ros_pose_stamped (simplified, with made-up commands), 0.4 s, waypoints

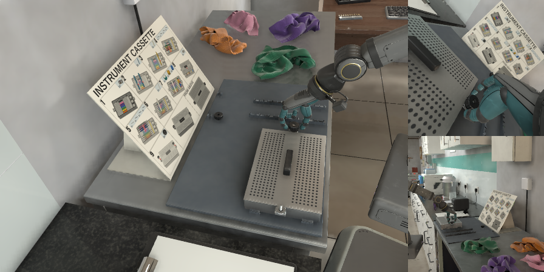R 411 135 62, 0 0 -100, 96 29 0, 19, tips 10 16 105, 17 59 105, 5 38 58. Base. Camera 189 779 642, 47 -57 -67, -82 -56 -11
pose: {position: {x: 0.4112, y: 0.1355, z: 0.0623}, orientation: {x: -0.596, y: -0.803, z: -0.002, w: 0.001}}
gripper: {position: 0.0193}
thumb: {thumb_x: 0.0102, thumb_y: 0.0164, thumb_z: 0.1046}
index: {index_x: 0.0166, index_y: 0.0586, index_z: 0.1048}
middle: {middle_x: 0.0054, middle_y: 0.0381, middle_z: 0.0584}
base: {forward: 0.0000, left: 0.0000, turn_left: 0.000}

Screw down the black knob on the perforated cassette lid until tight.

pose: {position: {x: 0.4113, y: 0.1353, z: 0.0622}, orientation: {x: -0.596, y: -0.803, z: -0.002, w: 0.001}}
gripper: {position: 0.0025}
thumb: {thumb_x: 0.0015, thumb_y: 0.0294, thumb_z: 0.1038}
index: {index_x: 0.0246, index_y: 0.0462, index_z: 0.1034}
middle: {middle_x: 0.0054, middle_y: 0.0381, middle_z: 0.0576}
base: {forward: 0.0001, left: 0.0000, turn_left: 0.000}
